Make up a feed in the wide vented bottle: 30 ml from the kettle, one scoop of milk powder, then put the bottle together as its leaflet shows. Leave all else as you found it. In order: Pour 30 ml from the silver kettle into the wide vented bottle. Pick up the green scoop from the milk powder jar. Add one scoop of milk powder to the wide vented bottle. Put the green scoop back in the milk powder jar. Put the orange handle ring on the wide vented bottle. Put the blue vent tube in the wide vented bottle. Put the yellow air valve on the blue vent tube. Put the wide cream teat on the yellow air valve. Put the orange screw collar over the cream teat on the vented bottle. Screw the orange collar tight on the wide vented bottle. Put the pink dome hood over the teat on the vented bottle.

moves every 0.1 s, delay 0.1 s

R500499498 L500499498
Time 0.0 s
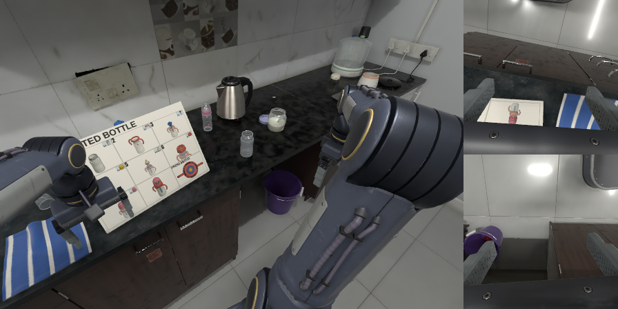C541 R571617362500600500425500434110e543536292 L424621321500600500424500434110e425541246 E458541

E510500
E534501
E568502
E601504
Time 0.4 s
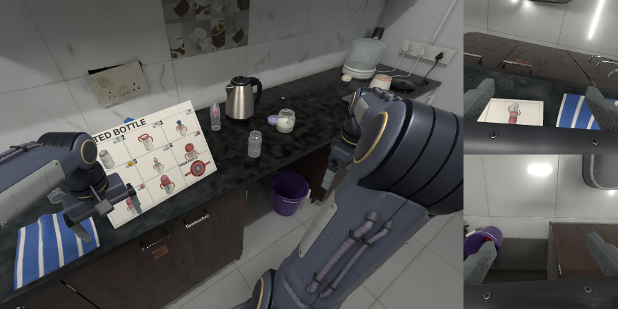C541 R585617353500600500418500443110e550536287 L435621329500600500417500444110e428541254 E465542

E623504
E630505
E619504
E594503
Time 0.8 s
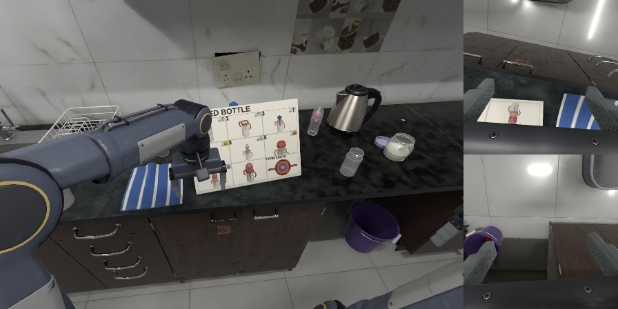C542 R631617301500600500401500486110e570535258 L486620347500600500401500486110e446541283 E492542

E559502
hold
hold
hold
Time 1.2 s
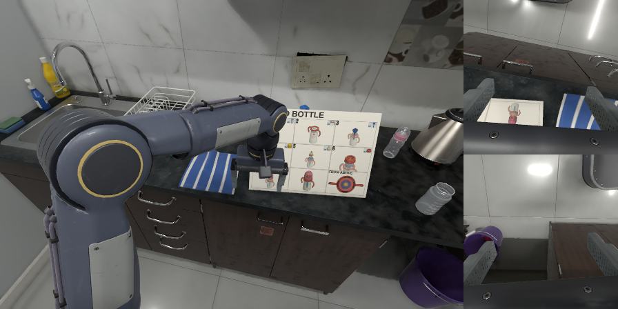C543 R646617264500600500401500513110e575535239 L518620347500600500401500513110e462541295 E507543

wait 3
R499498499
R499494499e500495500 L499495499e500495500
R499486499e500487500 L499487499e500487500
R498478499e499480500 L499478499e500480500
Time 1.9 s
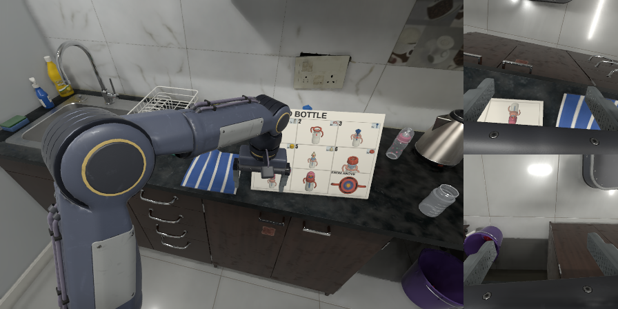C543 R646617263500600500401500513110e575534238 L518620346500600500401500513110e462540295 E507543

R498473499e499478499 L499473499e499478499
R499474499e499479499 L498474499e499479499
R499477499e500480500 L499477499e500480500
R499480499e500479501 L499479499e500479500
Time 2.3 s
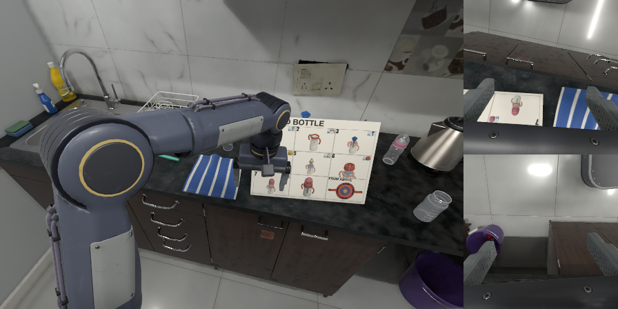C543 R646615263500600500401500513110e575534238 L518618346500600500401500513110e462539295 E507543

R499482499e501479501 L499482499e501479501
R499487499e502481501 L498487499e501482501
hold
R498498499
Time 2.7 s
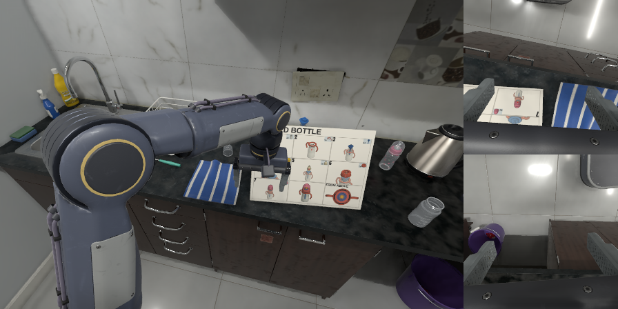C543 R646617263500600500401500513110e575535239 L518620346500600500401500513110e462541295 E507543

hold
hold
hold
L499499499 B500499500
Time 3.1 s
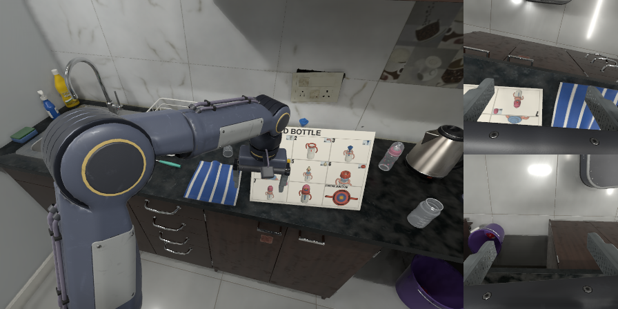C543 R646617263500600500401500513110e575535238 L518620346500600500401500513110e462541295 E507543

B501496500
B502490499
B503483498
B503476498
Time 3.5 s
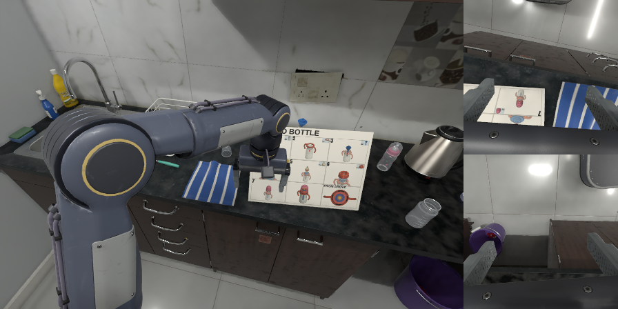C543 R646616263500600500401500513110e576535238 L518620346500600500401500513110e463541295 E507543

B504470497
B505464497
B507459496
B507454496
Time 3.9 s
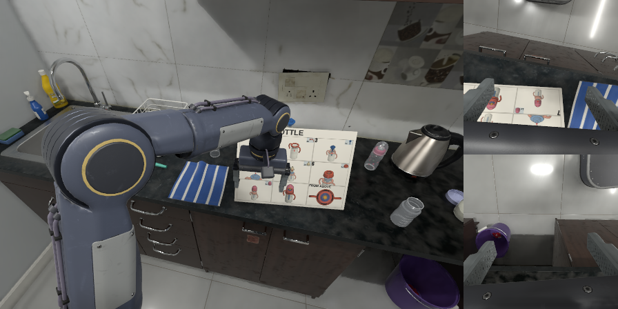C543 R646617263500600500401500513110e573535238 L518620346500600500401500513110e461541295 E507543

B508450495
B508444495
B509441495
B509438494
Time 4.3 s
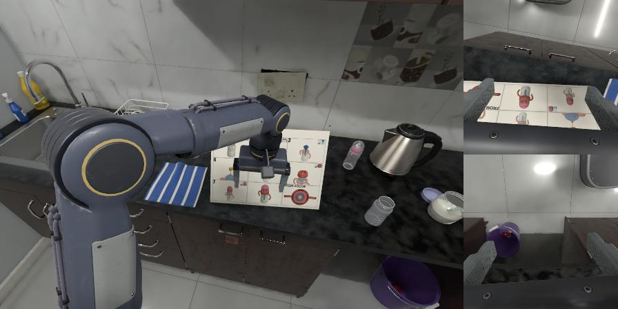C543 R646617263500600500401500513110e572535238 L518620346500600500401500513110e459541295 E507543

B510433494
B510431494
B511428493
B511427493
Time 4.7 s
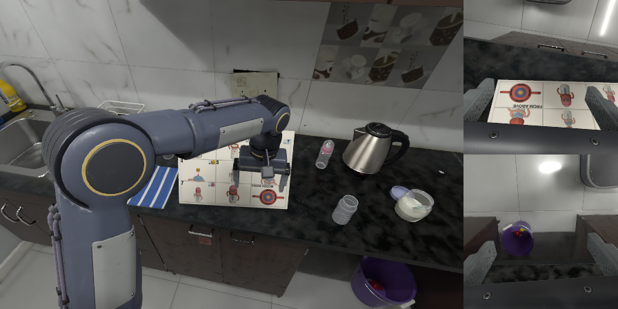C543 R646617263500600500401500513110e571535239 L518620346500600500401500513110e459541295 E507543

B511428493
B511427493
B512426493
B511426494
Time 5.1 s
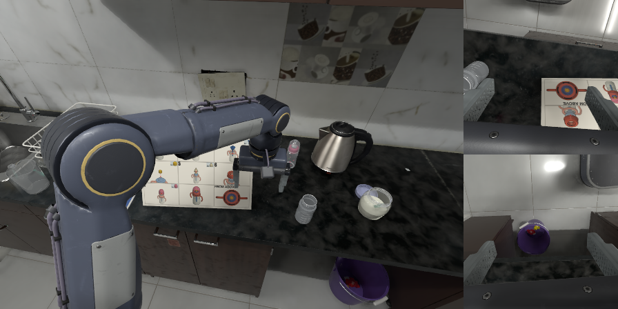C543 R646617263500600500401500513110e575535238 L518620346500600500401500513110e463541295 E507543

B511429494
B511429494
B510432493
B509436494
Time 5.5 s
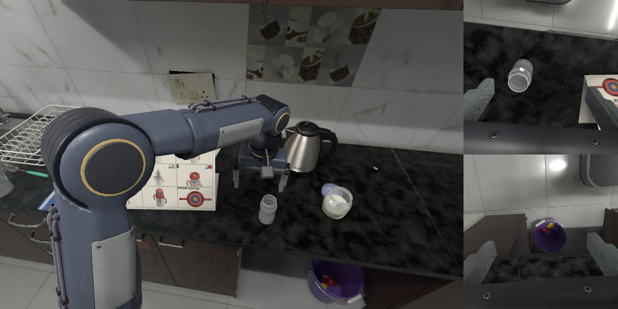C543 R646617263500600500401500513110e571535238 L518620346500600500401500513110e458541295 E507543

B509440494
B509443495
B508447495
B507450496
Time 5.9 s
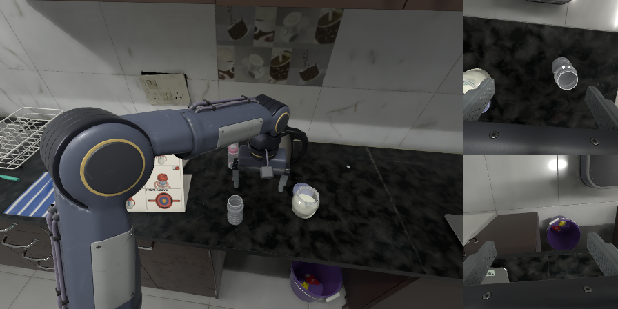C543 R645617263500600500401500513110e575535238 L518620346500600500401500513110e462541295 E507543

B506457496
B506461496
B505468497
B505473498
